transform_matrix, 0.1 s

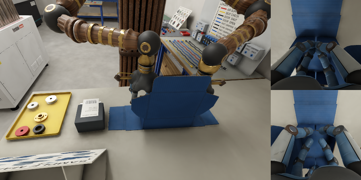R 648 -82 107, 0 0 -100, -70 71 0, 30, tips 0 -25 179, 25 -1 179, 0 25 179, -25 0 179. L 653 165 77, -3 0 -100, 71 71 -2, 0, tips 0 7 179, 9 -2 180, 0 -10 179, -9 0 179. Base. Camera 1075 -183 549, -76 12 -64, 10 99 6
right matrix: -0.711 -0.704 0.001 0.648 -0.703 0.711 0.002 -0.082 -0.002 0.001 -1.000 0.107; gripper: 0.030; thumb: 0.000 -0.025 0.179; index: 0.025 -0.001 0.179; middle: 0.000 0.025 0.179; ring: -0.025 0.000 0.179
left matrix: -0.705 0.709 -0.027 0.653 0.709 0.705 0.003 0.165 0.021 -0.017 -1.000 0.077; gripper: 0.000; thumb: 0.000 0.007 0.179; index: 0.009 -0.002 0.180; middle: 0.000 -0.010 0.179; ring: -0.009 0.000 0.179
base: 0.000 0.000 0.000

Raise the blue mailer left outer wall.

right matrix: -0.711 -0.703 0.000 0.650 -0.703 0.711 0.002 -0.082 -0.001 0.001 -1.000 0.106; thumb: 0.000 -0.025 0.180; index: 0.026 0.000 0.179; middle: 0.000 0.026 0.179
left matrix: -0.705 0.709 -0.033 0.651 0.709 0.705 0.002 0.164 0.025 -0.022 -0.999 0.064; thumb: 0.000 -0.017 0.162; index: -0.028 0.000 0.152; middle: 0.000 0.024 0.154; ring: 0.025 0.000 0.153
